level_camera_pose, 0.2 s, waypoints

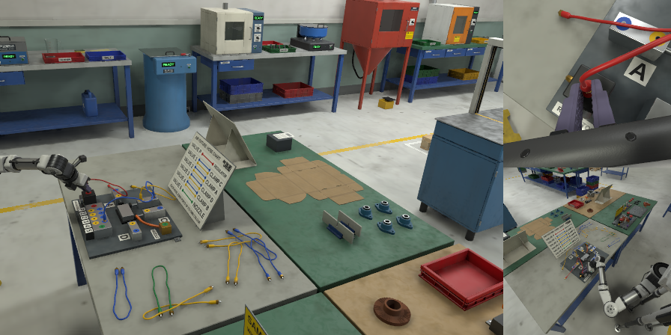R -664 914 1649, 21 78 59, 94 -1 -33, 13. Base. Camera 1003, 2 43 90, 100 -5 0
R334728662521578559594499467013 B500500500

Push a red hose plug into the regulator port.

R334731662521579558594500467000
